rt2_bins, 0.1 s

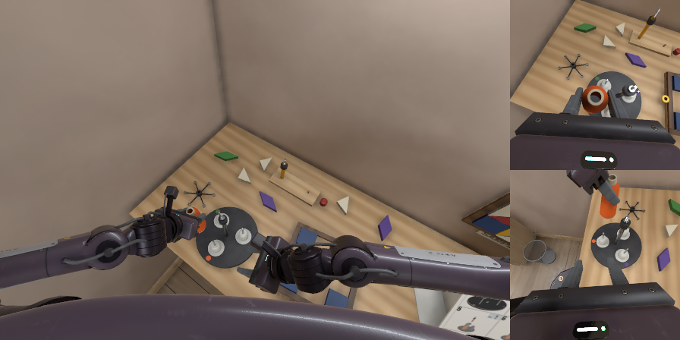R 278 39 203, 21 60 -77, 95 -32 1, 47. L 399 211 182, 60 -15 -79, -24 -97 0, 45. Base. Camera 126 7 830, 57 5 -82, 8 -100 0

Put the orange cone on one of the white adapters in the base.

0 126 125 131 128 128 128 147 121 118 128 128 128 115 173 128 128 128
